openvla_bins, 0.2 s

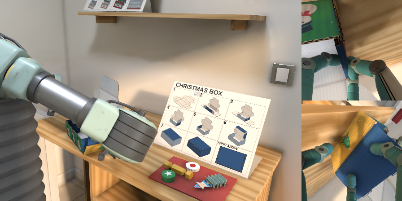R -172 159 997, -47 26 84, -33 -94 10, 69, tips 0 -42 147, 37 21 147, -37 21 146. L -341 87 1234, 27 67 69, -86 -15 49, 9, tips 0 -3 143, 13 -20 142, -11 -2 138. Base. Camera 540, 3 -95 -31

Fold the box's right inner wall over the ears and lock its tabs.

117 116 143 132 127 131 124 128 128 128 128 128 128 128 128 128 128 128 128 128 128 128 37 128 128 128 128 128 128 128 128 128 128 128 128
